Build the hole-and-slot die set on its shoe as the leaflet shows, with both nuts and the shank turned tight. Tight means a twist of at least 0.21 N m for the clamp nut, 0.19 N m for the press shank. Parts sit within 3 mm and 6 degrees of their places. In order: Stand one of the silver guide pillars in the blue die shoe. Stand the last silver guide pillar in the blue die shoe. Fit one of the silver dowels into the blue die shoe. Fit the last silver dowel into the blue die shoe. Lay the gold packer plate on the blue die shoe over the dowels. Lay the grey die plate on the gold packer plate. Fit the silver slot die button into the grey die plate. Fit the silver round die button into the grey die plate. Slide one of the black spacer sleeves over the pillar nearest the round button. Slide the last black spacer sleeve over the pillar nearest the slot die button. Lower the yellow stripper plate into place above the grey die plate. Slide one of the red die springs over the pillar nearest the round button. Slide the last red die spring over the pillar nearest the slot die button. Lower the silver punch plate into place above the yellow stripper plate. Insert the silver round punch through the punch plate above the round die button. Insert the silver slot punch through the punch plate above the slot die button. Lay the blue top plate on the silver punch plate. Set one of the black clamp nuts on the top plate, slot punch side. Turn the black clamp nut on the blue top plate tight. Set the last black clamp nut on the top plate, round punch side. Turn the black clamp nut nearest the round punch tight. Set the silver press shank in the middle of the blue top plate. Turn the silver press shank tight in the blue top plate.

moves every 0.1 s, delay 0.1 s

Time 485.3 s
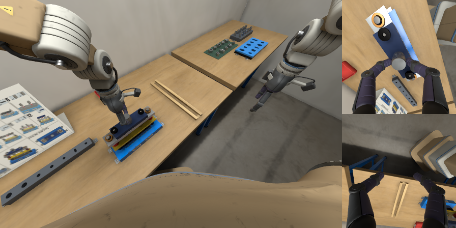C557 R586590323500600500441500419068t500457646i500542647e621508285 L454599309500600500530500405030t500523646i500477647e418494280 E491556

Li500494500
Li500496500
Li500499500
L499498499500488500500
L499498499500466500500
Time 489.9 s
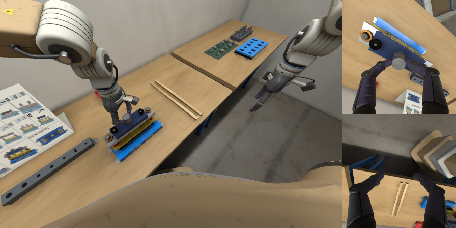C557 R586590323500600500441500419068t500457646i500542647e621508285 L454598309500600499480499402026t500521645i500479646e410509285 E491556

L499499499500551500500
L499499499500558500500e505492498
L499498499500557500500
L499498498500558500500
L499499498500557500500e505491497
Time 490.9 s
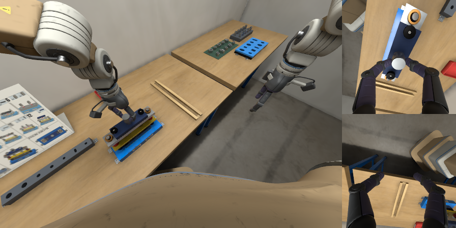C557 R586590323500600500441500419068t500457646i500542647e621508285 L454599309500600500411500546026t500521645i500479646e413501282 E491556

L499498498500557500500
L499498498500558500500e508492497
L499499498500558500500
L499499498500558500500e505496499
L499499498500557500500
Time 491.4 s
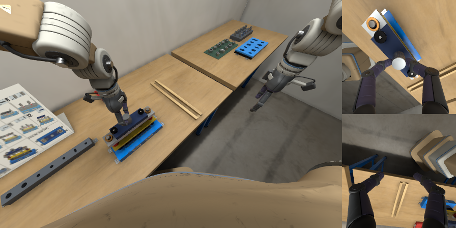C557 R586590323500600500441500419068t500457646i500542647e621508285 L454598309500600500495500600026t500521645i500479646e416497281 E491556

L499499498500557500500e501501501
L498498498500558500500e500503502
L498499498500557500500
L498499498500557500500e501502501
L499499498500557500500
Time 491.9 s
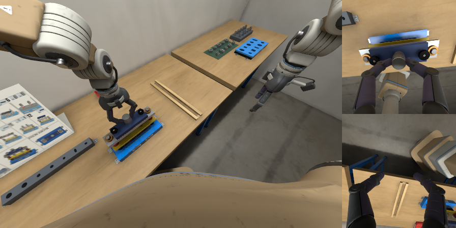C557 R586590323500600500441500419068t500457646i500542647e621508285 L454599309500600500583500556026t500521646i500479646e417496280 E491556

L499499498500558500500e500502502
L498499498500557500500
L498499499500557500500e501501501
L499499498500558500500e501502501
L499499499500558500500
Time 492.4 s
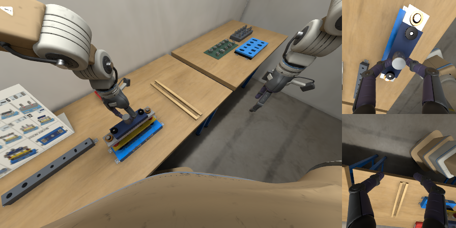C557 R586591323500600500441500419068t500457646i500542647e621508285 L454599309500600500591500458026t500521646i500479646e417496280 E491556

L499499499500559500500
L499498499501546500500
L499498499501524500500
hold
L499499499500501500500
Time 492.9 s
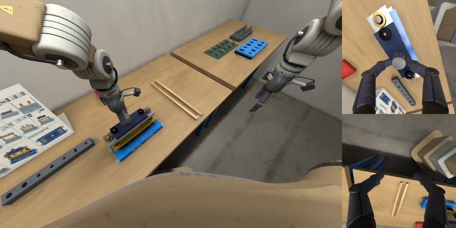C557 R586590323500600500441500419068t500457646i500542647e621508285 L454599309500600500531500405026t500521646i500479646e418495280 E491556

hold
hold
Lt500490496i500515495
L500498499500496500500t500499500i500501500
L500499499500477500500t500502500i500498500
L500499498500456500500t500504500i500496500
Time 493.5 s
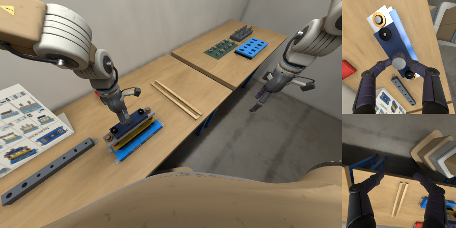C556 R586590323500600500441500419068t500457646i500542647e621508285 L454599309500600500535500406028t500522646i500478647e419495280 E491556

L499499498500445500500t500506500i500494500
L499499499501443500500
L499499499501442500500
L499499498500443500500
L499499498500442500500t500501500e497508504
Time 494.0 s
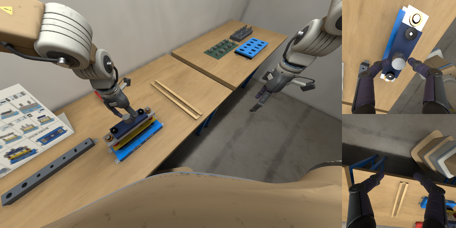C557 R586590323500600500441500419068t500457646i500542647e621508285 L454599309500600500597500477041t500528646i500471647e415499282 E491556

L499499499500442500500
L499499499500441500500
L499499498500442500500
L500499498500443500500
L500499499500443500500e499507503
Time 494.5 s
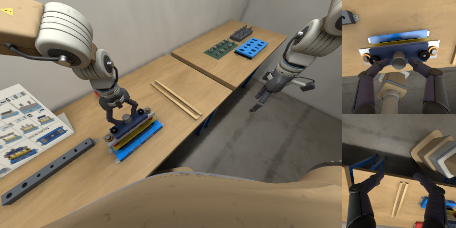C557 R586591323500600500441500419068t500457646i500542647e621508285 L454599309500600500561500579042t500529646i500471647e411505284 E491556

L499499499500443500500
L499499498500443500500
L499499498500443500500
L499499499500442500500
L500499499500443500500e501505502
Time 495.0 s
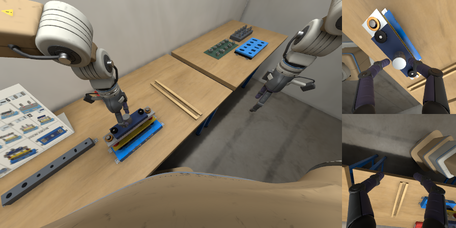C557 R586590323500600500441500419068t500457646i500542647e621508285 L454599309500600500474500597042t500529646i500471647e410508285 E491556

L500499499500443500500e503498500
L499499498500442500500
L499499498500441500500e501501501
L499499498500441500500e502499500
L499499499500442500500
